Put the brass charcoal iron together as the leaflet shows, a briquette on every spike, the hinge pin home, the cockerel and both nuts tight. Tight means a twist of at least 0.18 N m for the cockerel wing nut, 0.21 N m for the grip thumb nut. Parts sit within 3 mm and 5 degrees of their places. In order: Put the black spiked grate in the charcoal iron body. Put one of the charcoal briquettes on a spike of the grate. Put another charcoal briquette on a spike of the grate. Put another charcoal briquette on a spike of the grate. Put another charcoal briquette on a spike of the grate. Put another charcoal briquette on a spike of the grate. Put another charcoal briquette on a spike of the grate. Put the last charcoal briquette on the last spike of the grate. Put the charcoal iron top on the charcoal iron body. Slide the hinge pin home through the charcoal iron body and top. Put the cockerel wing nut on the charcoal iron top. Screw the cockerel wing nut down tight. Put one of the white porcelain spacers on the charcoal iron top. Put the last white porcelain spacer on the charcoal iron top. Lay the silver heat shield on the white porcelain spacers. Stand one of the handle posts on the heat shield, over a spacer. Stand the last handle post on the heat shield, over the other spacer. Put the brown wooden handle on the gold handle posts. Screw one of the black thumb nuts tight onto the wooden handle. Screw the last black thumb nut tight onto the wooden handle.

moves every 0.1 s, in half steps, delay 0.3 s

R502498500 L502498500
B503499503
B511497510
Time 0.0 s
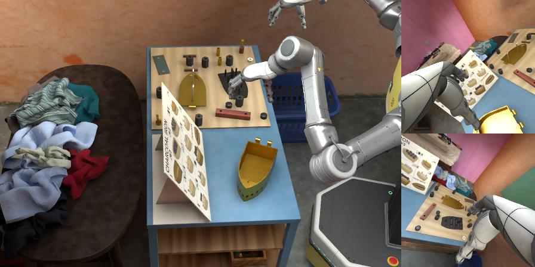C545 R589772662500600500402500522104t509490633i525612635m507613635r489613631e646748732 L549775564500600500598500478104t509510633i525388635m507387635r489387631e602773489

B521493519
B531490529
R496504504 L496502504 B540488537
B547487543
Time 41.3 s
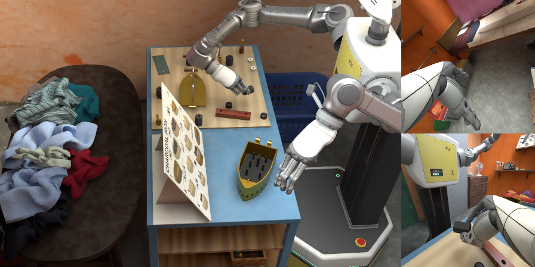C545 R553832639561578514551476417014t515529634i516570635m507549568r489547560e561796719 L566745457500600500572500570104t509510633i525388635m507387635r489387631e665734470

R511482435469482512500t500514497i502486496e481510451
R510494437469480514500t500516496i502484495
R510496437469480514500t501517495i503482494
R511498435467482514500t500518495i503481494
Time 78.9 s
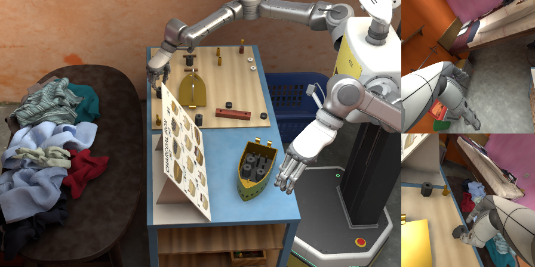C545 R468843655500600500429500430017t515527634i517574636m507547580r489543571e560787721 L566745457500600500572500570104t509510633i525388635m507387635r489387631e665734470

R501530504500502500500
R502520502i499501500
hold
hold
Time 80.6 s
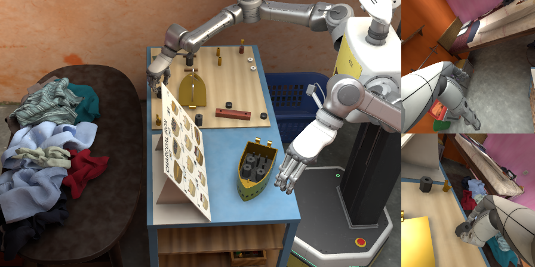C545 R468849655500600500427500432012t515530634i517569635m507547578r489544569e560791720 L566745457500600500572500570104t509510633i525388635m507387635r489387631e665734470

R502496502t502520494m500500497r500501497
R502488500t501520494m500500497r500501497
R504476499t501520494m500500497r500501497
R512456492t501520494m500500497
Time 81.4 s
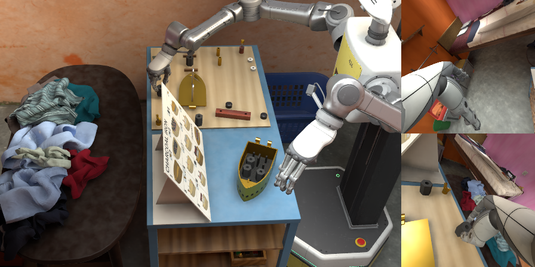C545 R469844654500600500427500432011t515531634i516569635m507547570r489545561e560789721 L566745457500600500572500570104t509510633i525388635m507387635r489387631e665734470

R571462430t501520494
R575480427500502498500t501520494
R576492425500502498500t501520494
R576498425t501520494
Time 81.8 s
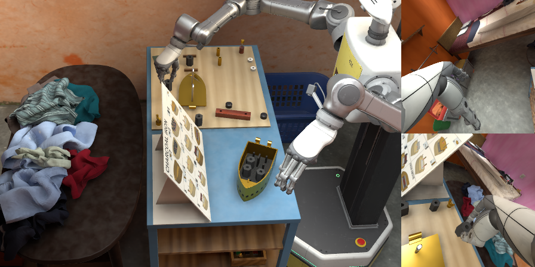C545 R479830644499600500426500433012t515531634i516569635m507548568r489547560e561782724 L566745457500600500572500570104t509510633i525388635m507387635r489387631e665734470

R576500425500502500500t501520494
R576498425500504500500t501520494
R576498425t501520494
R576498425498502498500t501520494
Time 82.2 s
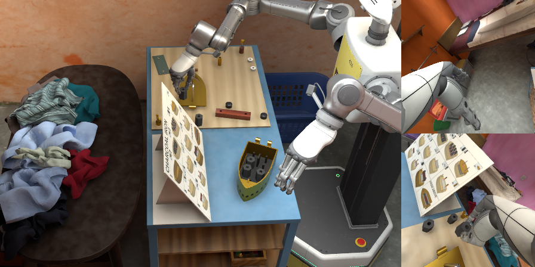C545 R494828629500600500425500434012t515531634i516569635m507549568r489547560e559783722 L566745457500600500572500570104t509510633i525388635m507387635r489387631e665734470

R573500427t501520494e479512451
R573500427500502500500t501520494e478506447
R575498427500502500500t501520494
R576496425t501520494
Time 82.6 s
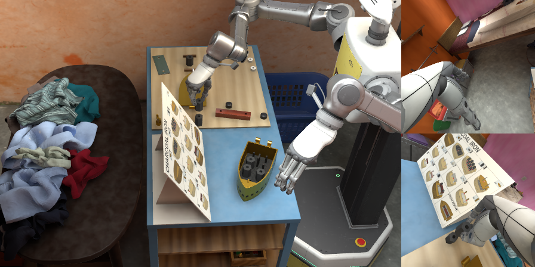C545 R510828613500600500423500436012t515531634i516569635m507549568r489547560e556787714 L566745457500600500572500570104t509510633i525388635m507387635r489387631e665734470

R576498425t501520494
R575500427500502498500t501520494
R575498427t501520494
R575498427500502500500t501520494
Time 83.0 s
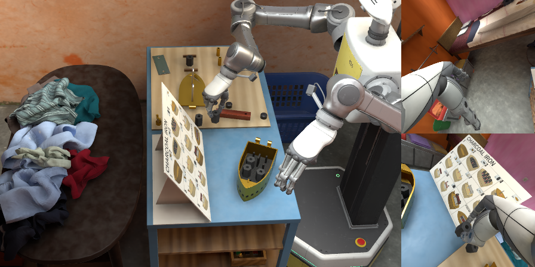C545 R525828597500600500422500437012t515531634i516569635m507549568r489547560e552788702 L566745457500600500572500570104t509510633i525388635m507387635r489387631e665734470

R576498425500502500500t501520494
R576498425500502500500t501520494
R576498425500502500500t501520494e499500402
R573498429500502500500t501520494e505498403
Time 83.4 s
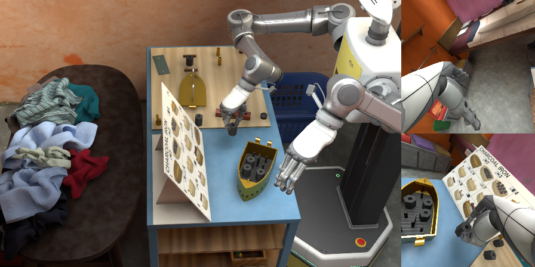C545 R540828581501600500421500438012t515531634i516569635m507549568r489547560e548791685 L566745457500600500572500570104t509510633i525388635m507387635r489387631e665734470

R570498432500502502500t501520494e511500404
R560502444t501520494e511500423
R547508456498502500500t501520494
R530522473t501520494
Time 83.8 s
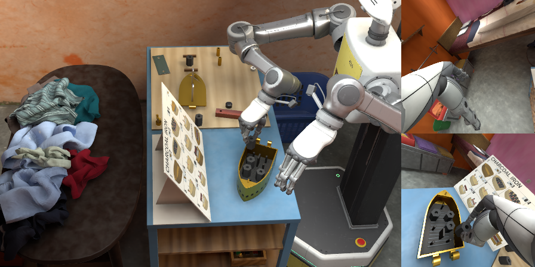C545 R556828565501600500420501440012t515531634i516569635m507549568r489547560e548791664 L566745457500600500572500570104t509510633i525388635m507387635r489387631e665734470

R517536487t501520494
R507528497t501520494
Rt501520494
R502500502t501520494
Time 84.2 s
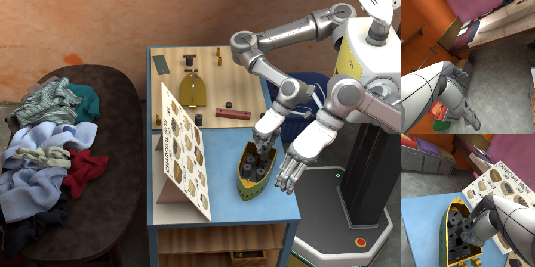C545 R566830555500600500419500441012t515531634i516569635m507549568r489547560e550793652 L566745457500600500572500570104t509510633i525388635m507387635r489387631e665734470

Rt501520494
Rt501520494
Rt501520494
Rt501520494
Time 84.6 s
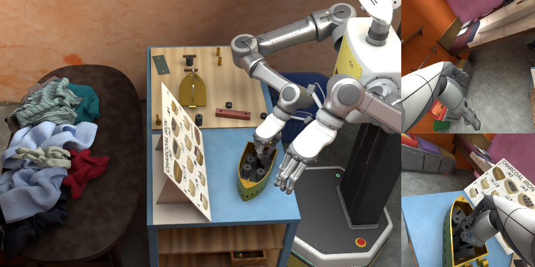C545 R566834554501600500419500441012t515531634i516569635m507549568r489547560e551795651 L566745457500600500572500570104t509510633i525388635m507387635r489387631e665734470

R501496504t501520494
Rt501520494
R502498502t501520494
Rt501520494
Rt501520494
R502500502500500502500t501520494
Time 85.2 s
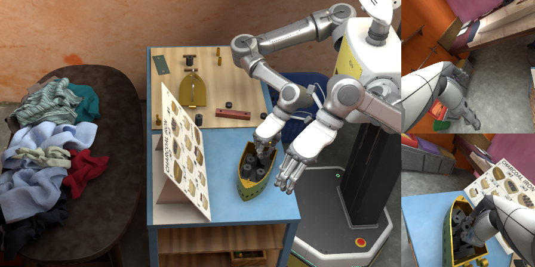C545 R566834554501600500419500441012t515531634i516569635m507549568r489547560e551795651 L566745457500600500572500570104t509510633i525388635m507387635r489387631e665734470

R501506504501498504500t501520494
R503512505501498504500t501520494
R504514503t501520494
R502520502t501520494
R502530502t501520494
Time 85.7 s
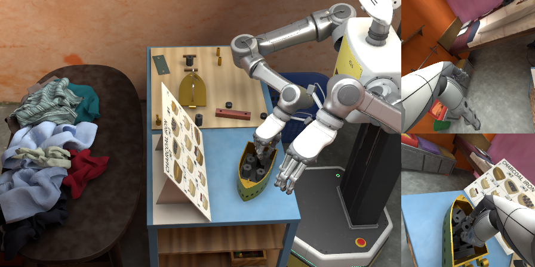C545 R566835555499600500420499440012t515531634i516569635m507549568r489547560e551796651 L566745457500600500572500570104t509510633i525388635m507387635r489387631e665734470

R502534502t501520494
R502534502t501520494
R502528502t501520494
R504518503t501520494
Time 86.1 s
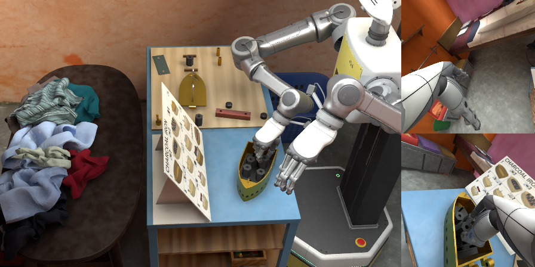C545 R566841555498600500420499440012t515531634i516569635m507549568r489547560e552798652 L566745457500600500572500570104t509510633i525388635m507387635r489387631e665734470

R502508502t501520494
Rt501520494
Rt501520494
Rt501520494
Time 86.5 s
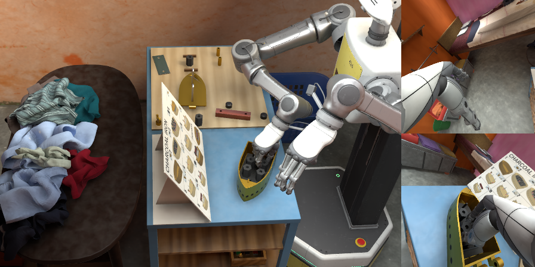C545 R566846555498600500420499440012t515531634i516569635m507549568r489547560e553802652 L566745457500600500572500570104t509510633i525388635m507387635r489387631e665734470

Rt501520494
Rt500510497i501490497
Rt500501500i500499500
Rt500499500i500501500
hold
Rt500499500i500501500
hold
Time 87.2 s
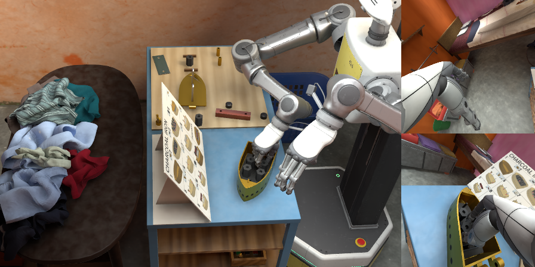C545 R566846555498600500420499440013t515530634i516570635m507549568r489547560e553802653 L566745457500600500572500570104t509510633i525388635m507387635r489387631e665734470

Rt499498500i500502500
hold
Ri500502500m500499502r500499502
Rm500499506r500498505
R502486502m500499506r500499506e497486495
R502462502m500501505r500499506e493472495
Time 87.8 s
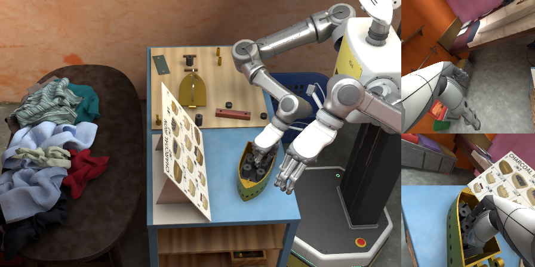C545 R566846555498600500420499440017t515527634i516573636m507549568r489547560e553802653 L566745457500600500572500570104t509510633i525388635m507387635r489387631e665734470

R501438506m499501504r500499505
R497426516500496500500m499501504r500498504
R488438532500492500500r500499503
R477468555500486500500m500500502
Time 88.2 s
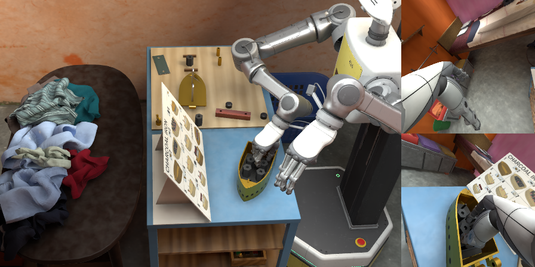C545 R566843555498600500420499440018t515527634i516574636m507548574r489545567e552800652 L566745457500600500572500570104t509510633i525388635m507387635r489387631e665734470

R469490577500482500500
R461498594500478500500m500500502e491490620
R458500602500474500500m500499502
R457500606500474498500
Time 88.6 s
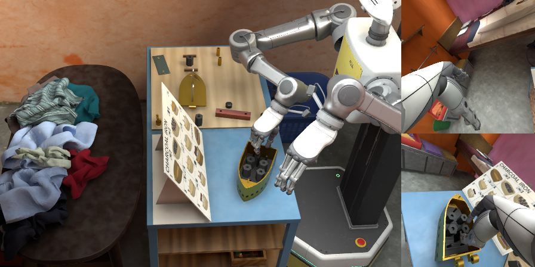C545 R563832561498600500423498436019t515527634i516574636m507548578r489544571e549794660 L566745457500600500572500570104t509510633i525388635m507387635r489387631e665734470

R457500606500474498500
R457498606502474498500
R457498604502474500500
R457498604500474500500e542458620
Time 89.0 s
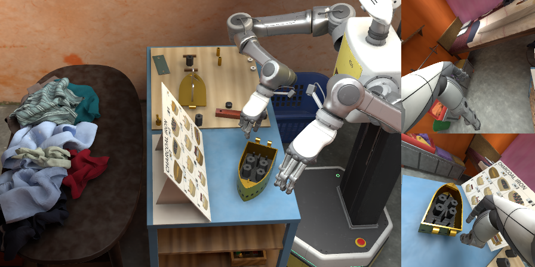C545 R555832581498600499436498423018t515527634i516574636m507547580r489544571e549792687 L566745458500600500572500570104t509510633i525388635m507387635r489387631e665734470

R455498605500474498500e547450613
R455498605500474498500
R455498605500474498500
R455498605500474498500
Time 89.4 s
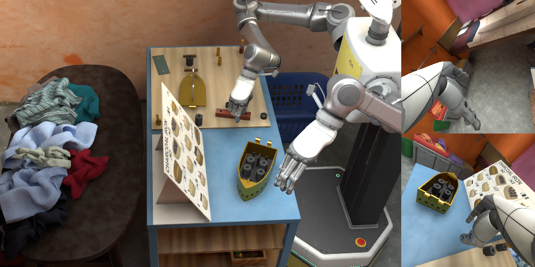C545 R545832603498600500452499412018t515527634i516574636m507547580r489544571e556786714 L566745457500600500572500570104t509510633i525388635m507387635r489387631e665734470

R457498604500474500500
R455498605500474500500
R455498605502474498500
R455498605502474498500
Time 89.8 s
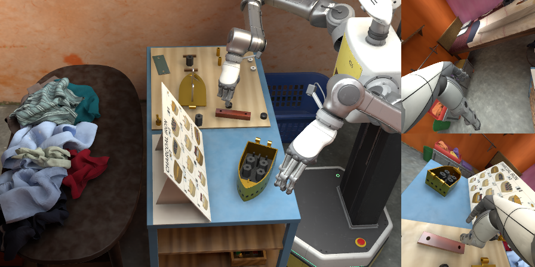C545 R536832624499600500470499405018t515527634i516574636m507547580r489544571e567776734 L566745457500600500572500570104t509510633i525388635m507387635r489387631e665734470

R455498603502474500500
R457500604502474500500
R457500604502472498500
R457498606502472498500e504504503
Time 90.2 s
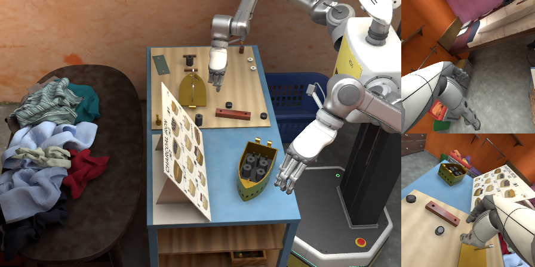C545 R526832646499600499488499401018t515527634i516574636m507547580r489544571e576769743 L566745457500600500572500570104t509510633i525388635m507387635r489387631e665734470

R457500604502472498500e493504495
R457500604502474498500
R457500604502474498500
R457500604504472499500
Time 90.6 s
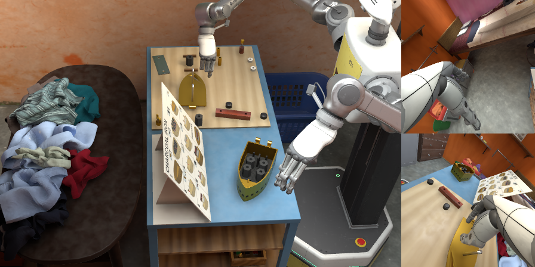C545 R517832668498600499507499400018t515527634i516574636m507547580r489544571e580770747 L566745458500600500572500570104t509510633i525388635m507387635r489387631e665734470

R458502602504472499500
R458502600504474499500e459510461
R462514588504478499500e456512455 Le494500499
R472534570504482499500
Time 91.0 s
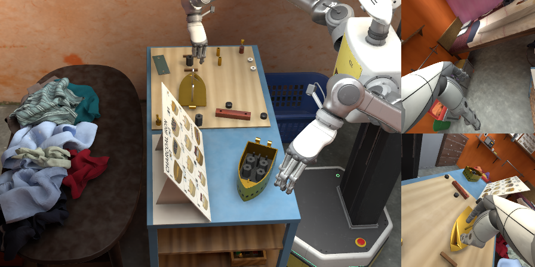C545 R508831689498600498526499403018t515527634i516574636m507547580r489544571e578772745 L566744458500600500572500570104t509510633i525388635m507387635r489387631e665734470

R483552548505486497500
R493556527504492499500
R498540510504496499500
R502520502
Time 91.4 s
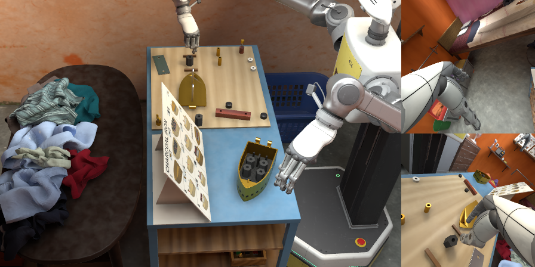C545 R499834707499600498541498409018t515527634i516574636m507547580r489544571e571775738 L566744457500600500572500570104t509510633i525388635m507387635r489387631e665734470

hold
hold
hold
hold
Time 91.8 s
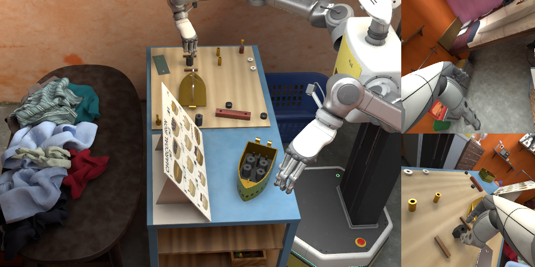C545 R498843711500600499544499410018t515527634i516574636m507547580r489544571e568780735 L566744458500600500572500570104t509510633i525388635m507387635r489387631e665734470

hold
R502498498
hold
hold
hold
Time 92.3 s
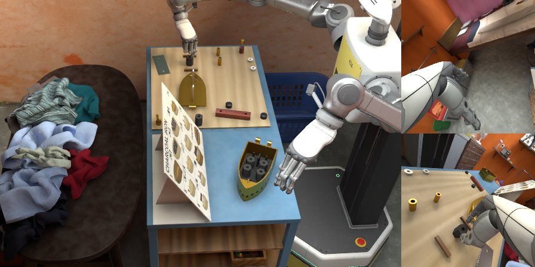C545 R498843711500600500544500410018t515527634i516574636m507547580r489544571e568780735 L566744458500600500572500570104t509510633i525388635m507387635r489387631e665734470

R502508498500504500500t500498500i500502500
R501516496500506500500
R500526498500506500500
R502528500
R502520500500502502500
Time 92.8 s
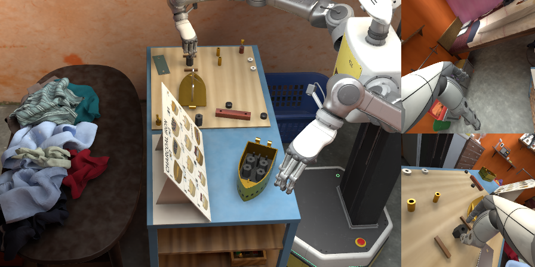C545 R498844711500600500542500409019t514526634i516575636m507547580r489544571e568780735 L566745458500600500572500570104t509510633i525388635m507387635r489387631e665734470

hold
hold
hold
hold
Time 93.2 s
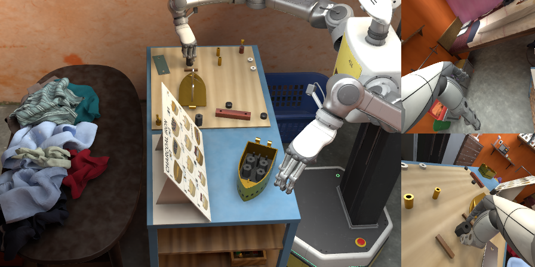C545 R498849711500600500540500409021t514525634i516576636m507547580r489544571e569783735 L566745458500600500572500570104t509510633i525388635m507387635r489387631e665734470

Rt501502500i500497500
Rt501505500i500494500
Rt501505500i500494500
Rt501504500i500493499
Rt500504500i500493499
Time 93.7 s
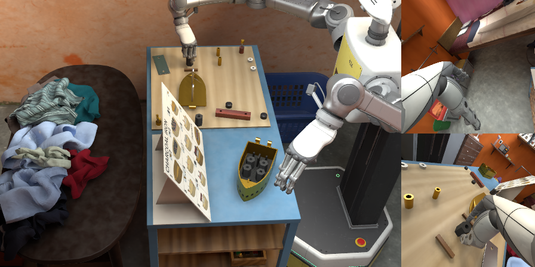C545 R498849711500600500540500409019t514526634i517575636m507547580r489544571e569783735 L566745458500600500572500570104t509510633i525388635m507387635r489387631e665734470

Rt501506499i501492498r500500499
Rt501514496i502486496m500500497r500500497
Rt502521493i503480493
Rt502520494m500500496r500500497
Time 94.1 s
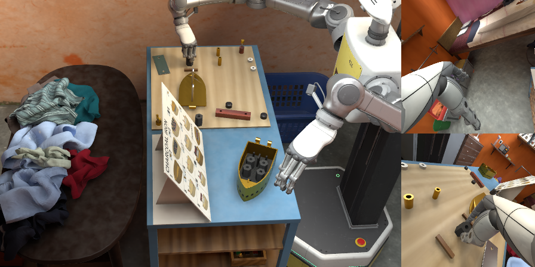C545 R498849710500600500540500409013t515529635i516569636m507547580r489544571e569783735 L566745458500600500572500570104t509510633i525388635m507387635r489387631e665734470

Rt502520494i504479493m500500497r500500497
Rt502520494m500500497r500500497
Rt501520494m500500497r500500497
Rt502520494m500500497r500501497
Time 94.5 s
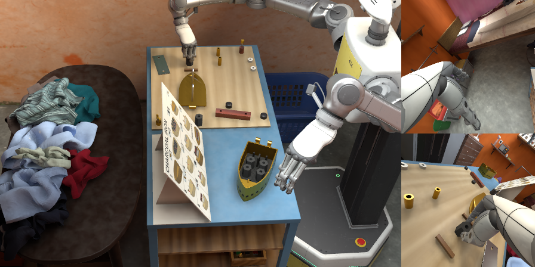C545 R498849711500600500540500409011t515531634i516569635m507547576r489544567e569783735 L566744458500600500572500570104t509510633i525388635m507387635r489387631e665734470

R502488498t502520494m500500497r500501497
R503474496t502520494i502480493m500500497r500501497
R507452485500498500500t502520494m500500497r500501498e498470502
R514436472500496500500t502520494m500501497e501466506
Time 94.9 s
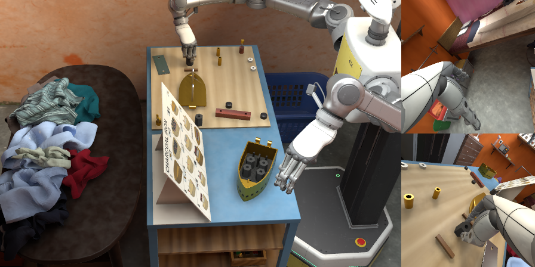C545 R498849710500600500540500409011t515531634i518569636m507547572r489544563e569783735 L566744458500600500572500570104t509510633i525388635m507387635r489387631e665734470

R520424449500494500500t502520494r500502499e503462507
R527428426500490500500t502520494
R530442410500488500500t502520494
R534466401498488500500t502520494
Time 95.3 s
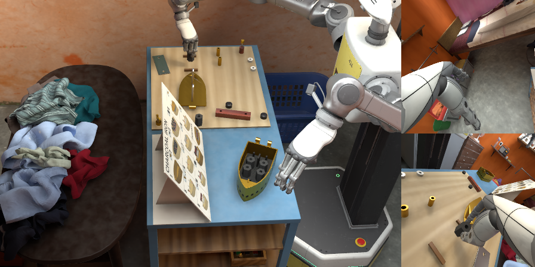C545 R499838706499600500542500409012t515531634i518569636m507548568r489546561e570777737 L566745458500600500572500570104t509510633i525388635m507387635r489387631e665733470

R534482397498488498500t502520494
R534494397498488498500t502520494e482498476
R535498395498488500500t502520494
R537498395498486500500t502520494
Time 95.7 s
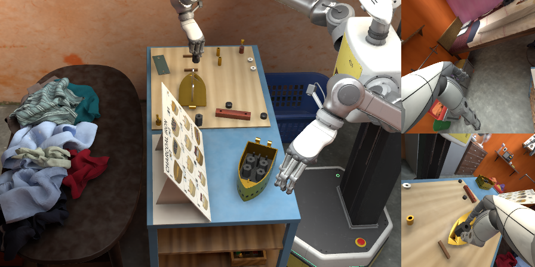C545 R505828687499600501550501413012t515531634i518569636m507548568r489547560e571772738 L566745457500600500572500570104t509510633i525388635m507387635r489387631e665733470

R536500397498486500500t502520494
R534500397498488500500t502520494e467504459
R534498397498488500500t502520494
R536498397498488500500t503520494
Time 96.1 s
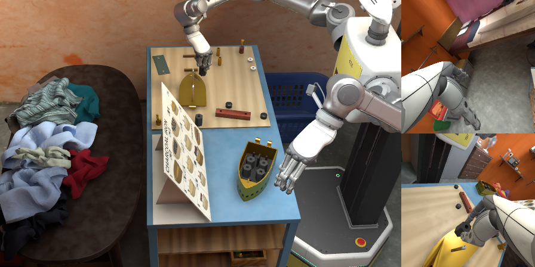C545 R513828665500600501558501418012t515531634i518569636m507548568r489547560e567772733 L566745457500600500572500570104t509510633i525388635m507387635r489387631e665733470

R536498397498488500500
R534498399498486502500e467508441
R534498399498486502500e466502434
R536500399498488500500e468502426
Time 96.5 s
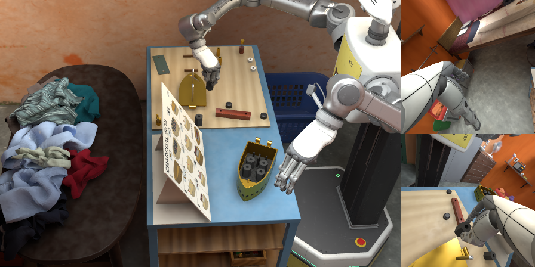C545 R519828643500600501565500424012t515531634i518569636m507548568r489547560e560773724 L566745457500600500572500570104t509510633i525388635m507387635r489387631e665733470

R536498399498488500500 Le491506496
R534496399498488500500
R536498399500488500500
R536498397500488502500
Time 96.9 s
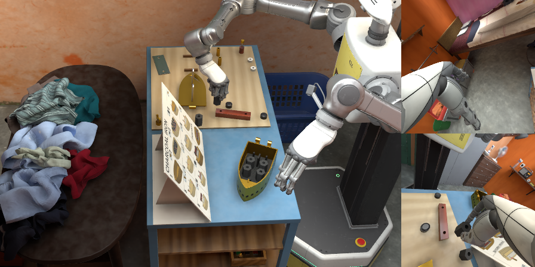C545 R526828621500600500572500430012t515531634i518569636m507548568r489547560e553774710 L566745457500600500572500570104t509510633i525388635m507387635r489387631e665733470

R536498397498486502500e482504407
R536498399498486500500e486502404
R534498399498488500500e491500400
R534498399498488502500e496502395
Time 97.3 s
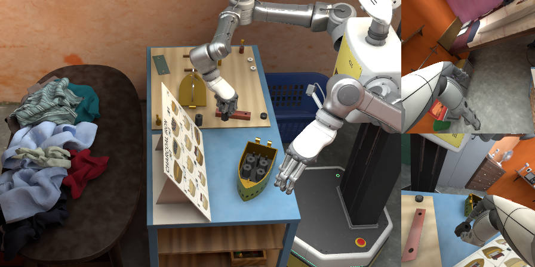C545 R533828599500600501578501437012t515531634i518569636m507548568r489547560e548776693 L566745457500600500572500570104t509510633i525388635m507387635r489387631e665734470

R536498399498488502500e502500396
R536498399498488502500e509502394
R536498399500488502500e516500389
R534496399500488502500e524500387
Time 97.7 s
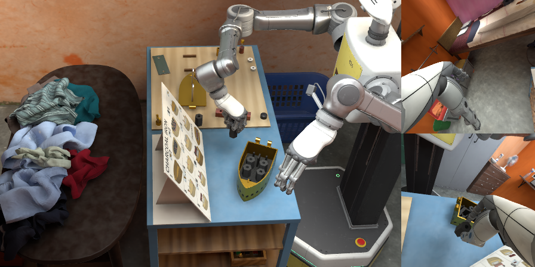C545 R540828577500600500584500445012t515531634i518569636m507548568r489547560e546775672 L566745457500600500572500570104t509510633i525388635m507387635r489387631e665733470

R534498401498488502500e531500384 Le491508496
R533498405498488502500e538496387
R528500418498490502500
R523504435498492502500e539492414
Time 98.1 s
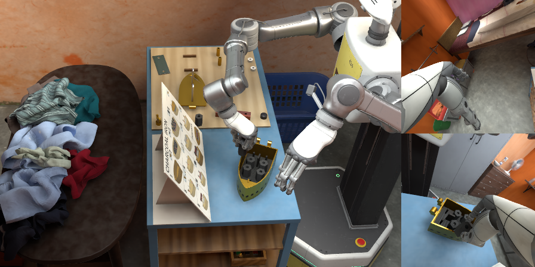C545 R547828555500600501588500453012t515531634i518569636m507548568r489547560e549775649 L566745457500600500572500570104t509510633i525388635m507387635r489387631e666733470

R516524462e527492444
R508536481498498502500e519496463 Le494504497
R503528496
hold
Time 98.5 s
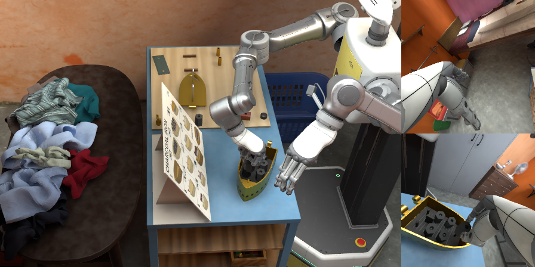C545 R553830539500600500591500459012t515531634i518569636m507548568r489547560e557774628 L566745457500600500572500570104t509510633i525388635m507387635r489387631e665734470

hold
hold
hold
hold
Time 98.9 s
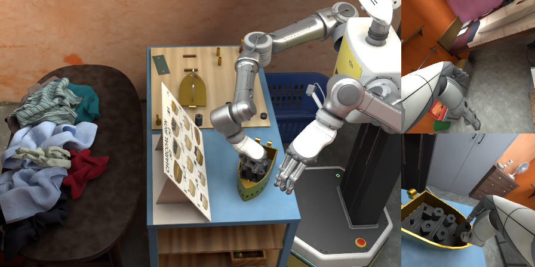C545 R553835537500600500592500460012t515531634i518569636m507548568r489547560e559774625 L566745457500600500572500570104t509510633i525388635m507387635r489387631e665734470

hold
R501496504
hold
hold
hold
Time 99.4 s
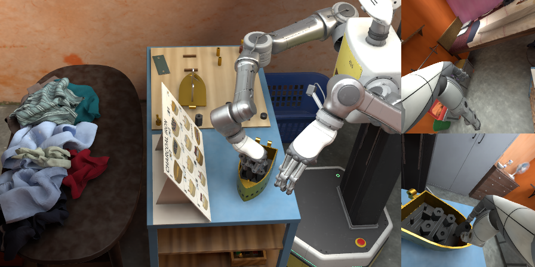C545 R553834537500600499591500460012t515531634i518569636m507548568r489547560e559774625 L566745457500600500572500570104t509510633i525388635m507387635r489387631e665734470

R504504501498502500500
R504508499498504498500e503498494
R502514500e506496491 Le494504497
R502518502498502500500e504502491
R504526503e506512491 Le498496500
